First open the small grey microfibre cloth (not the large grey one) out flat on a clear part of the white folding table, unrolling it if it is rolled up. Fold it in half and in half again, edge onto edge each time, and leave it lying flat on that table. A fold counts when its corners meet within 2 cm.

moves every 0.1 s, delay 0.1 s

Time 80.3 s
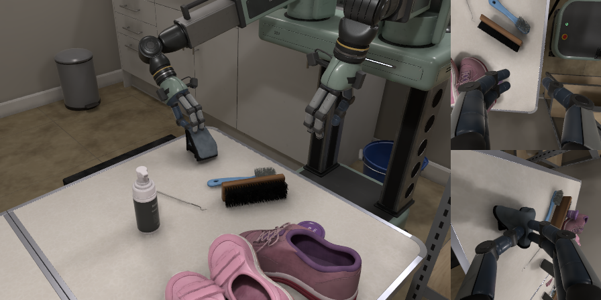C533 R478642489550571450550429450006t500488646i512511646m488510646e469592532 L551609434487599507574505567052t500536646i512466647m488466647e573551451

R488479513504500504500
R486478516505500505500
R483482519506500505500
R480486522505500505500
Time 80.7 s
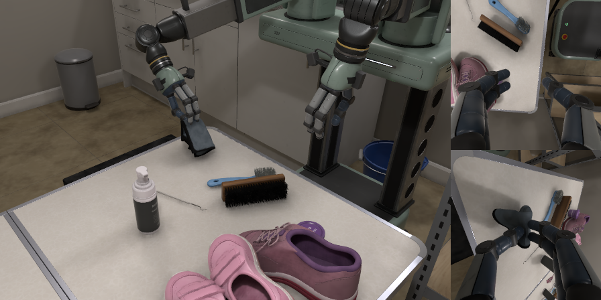C533 R475637493546575453552434447006t500488646i512511646m488510646e468586534 L551609434487599507574505567052t500536646i512466647m488466647e573551451

R477491525504500504500
R475495527
R475498527
R476500526
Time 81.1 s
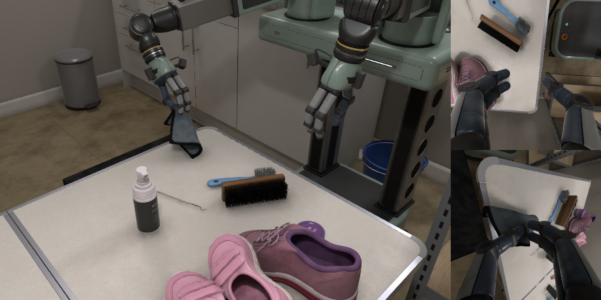C533 R467634501543579456555438444005t500488646i512511646m488510646e464582538 L551609434487599507574505567052t500536646i512466647m488466647e573551451

R480502522t500497500i500503500m500503500
R483505518
R488508513
R491510510i500501500
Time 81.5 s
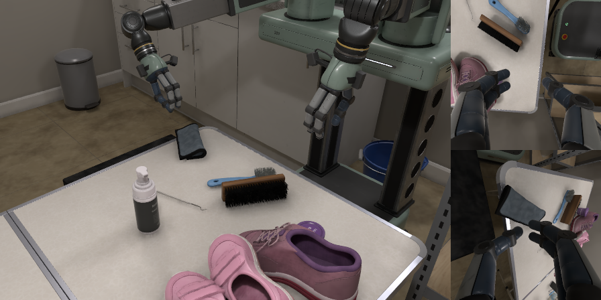C533 R461635508543579456555438444010t500486646i512513646m488512646e458582544 L551609434487599507574505567052t500536646i512466647m488466647e573551451

hold
hold
hold
R500500500
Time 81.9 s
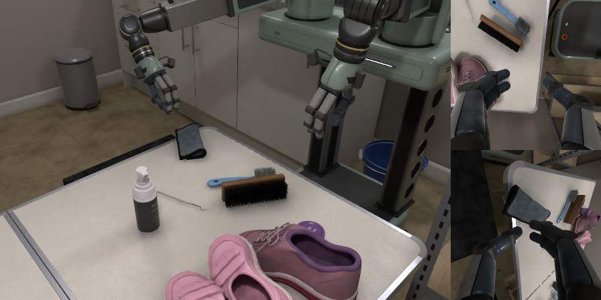C533 R459637510543579456555438444011t500486646i512513646m488513647e456584546 L551609434487599507574505567052t500536646i512466647m488466647e573551451

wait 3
R504499497505505503500t500494500i500506500m500506500
R509500493511509506500t500482500i500518500m500518500
R513500490515513509500t500481500i500519500m500519500
R514500489517514510500
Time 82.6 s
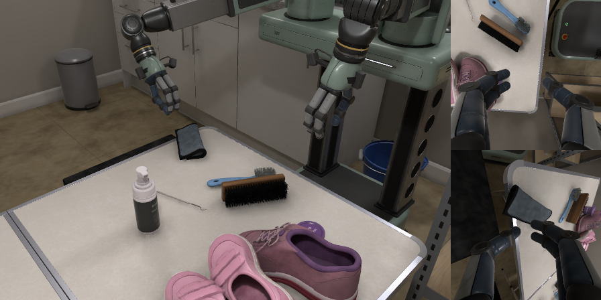C533 R460638509540581458554442439022t500480646i512519647m488519647e458583545 L551609434487599507574505567052t500536646i512466647m488466647e573551451

R514500489517515510500
R513499489517515510500
R514500488517515510500
R514500488517515510500
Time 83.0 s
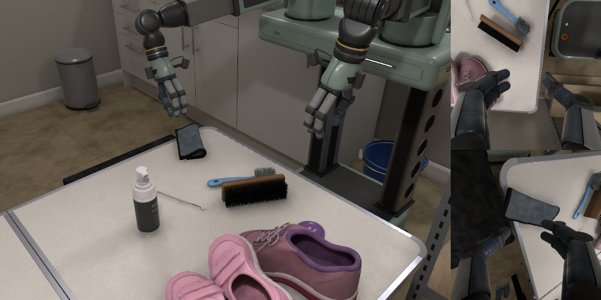C533 R464638506525592469548461422050t500466646i512533646m488533647e471578537 L551609434487599507574505567052t500536646i512466647m488466647e573551451

R514501488517515510500
R514501488517515510500
R514502488516515510500
R514504487515514509500
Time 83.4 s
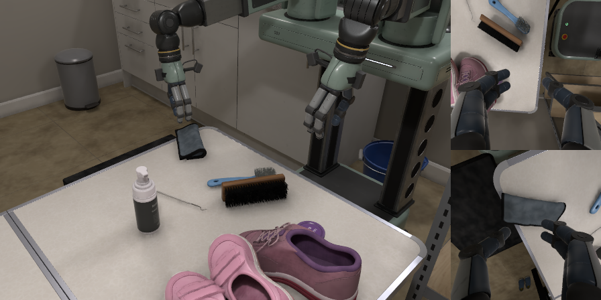C533 R468639503511598484537482409051t500466646i512533646m488533647e481575527 L551609434487599507574505567052t500536646i512466647m488466647e573551451

R515511487512513507500
R516518487509511505500
R514523490505509503500
R510523492502506501500
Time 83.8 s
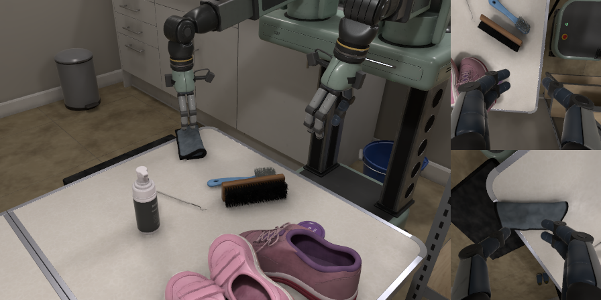C533 R472642499501600498524498403051t500466646i512533646m488533647e490577517 L551609434487599507574505567052t500536646i512466647m488466647e573551451

R506522496
R503519498
R503515500
R504510500
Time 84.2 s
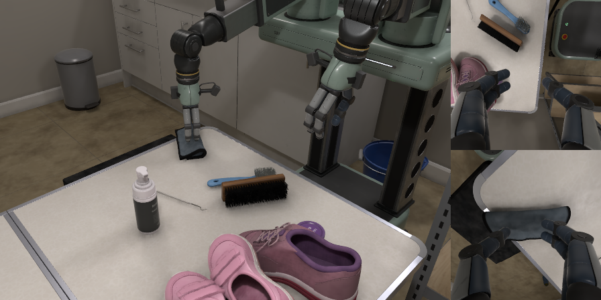C533 R475649497500600500519500402051t500466646i512533646m488533647e492583514 L551609434487599507574505567052t500536646i512466647m488466647e573551451

R505506501
R507503501
R508501502
R508500502
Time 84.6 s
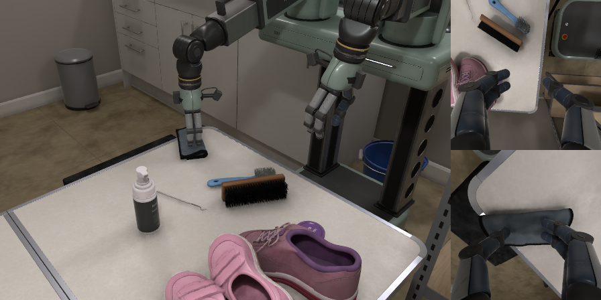C533 R476652497500600500519500402051t500466646i512533646m488533647e493585515 L551609434487599507574505567052t500536646i512466647m488466647e573551451

R508499502
R508499501
R508499501
R507498502
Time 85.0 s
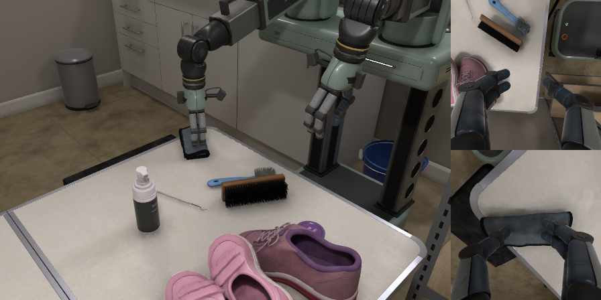C533 R479652498500600500519500402051t500466646i512533646m488533647e496585515 L551609434487599507574505567052t500536646i512466647m488466647e573551451

R506496502
R505493501
R503487500
R502480500
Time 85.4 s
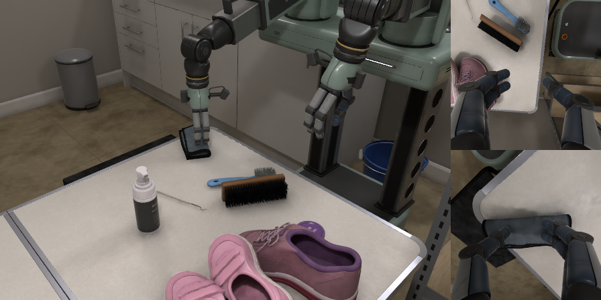C533 R481651498500600500519500402051t500466646i512533646m488533647e498585516 L551609434487599507574505567052t500536646i512466647m488466647e573551451

R501471500
R500466500
R500472500
hold
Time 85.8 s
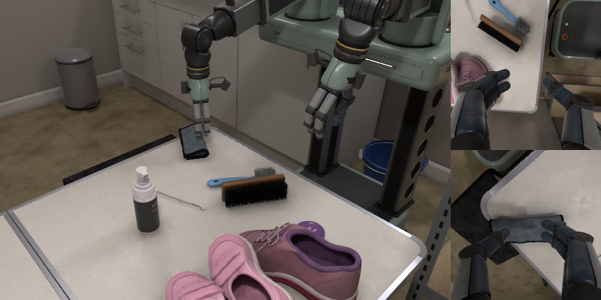C533 R482644498500600500519500402051t500466646i512533646m488533647e498578516 L551609434487599507574505567052t500536646i512466647m488466647e573551451

hold
hold
hold
hold
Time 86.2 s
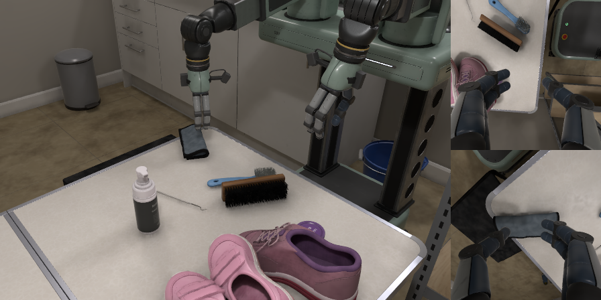C533 R482640498500600500519500402051t500466646i512533646m488533647e498575516 L551609434487599507574505567052t500536646i512466647m488466647e573551451

R492509501
R486519501
R484525501
R488524500
R493521500
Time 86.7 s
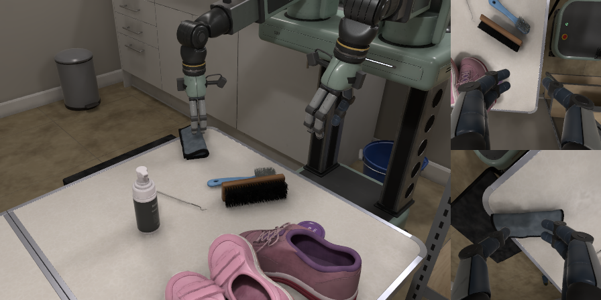C533 R478644498500600500519500402051t500466646i512533646m488533647e495579516 L551609434487599507574505567052t500536646i512466647m488466647e573551451

R497518500
R501514501
R503509501
R505505501500501500500
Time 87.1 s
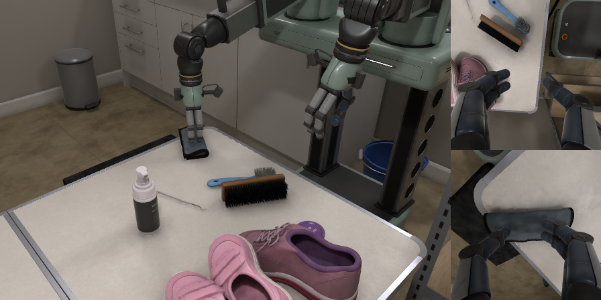C533 R477651498500600500519500402051t500466646i512533646m488533647e494584516 L551609434487599507574505567052t500536646i512466647m488466647e573551451

R507502501
R508500502
R508500502500501500500
R508499502
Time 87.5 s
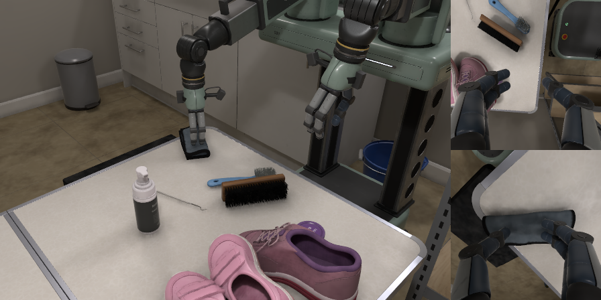C533 R479652499500600500518500402051t500466646i512533646m488533647e495585516 L551609434487599507574505567052t500536646i512466647m488466647e573551451

R507499501500502500500
R506496501
R505493501
R503486501
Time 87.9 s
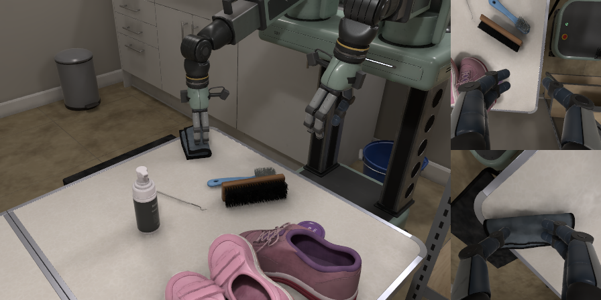C533 R481652499500600500517500401051t500466646i512533646m488533647e498585517 L551609434487599507574505567052t500536646i512466647m488466647e573551451

R501479501
R500471500
R500466500
R500473500
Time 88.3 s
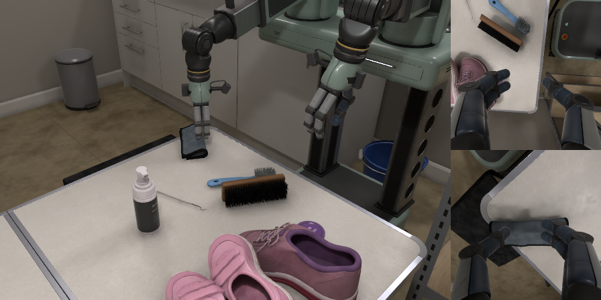C533 R482647499500600500516500401051t500466646i512533646m488533647e498581517 L551609434487599507574505567052t500536646i512466647m488466647e573551451

hold
R500494500
hold
hold
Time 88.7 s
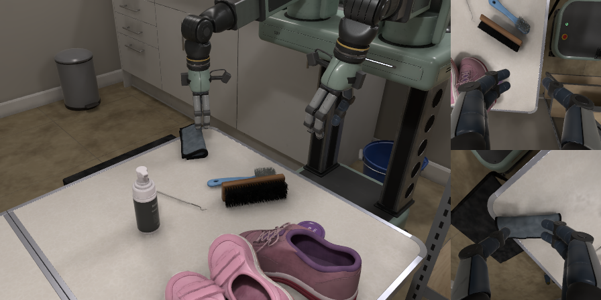C533 R482640499500600500516500401051t500466646i512533646m488533647e499575517 L551609434487599507574505567052t500536646i512466647m488466647e573551451

hold
R500501500500499500500t500488500i500512500m500512500
R501502500t500476500i500524500m500524500
R501504500500498500500
R501505499500498500500
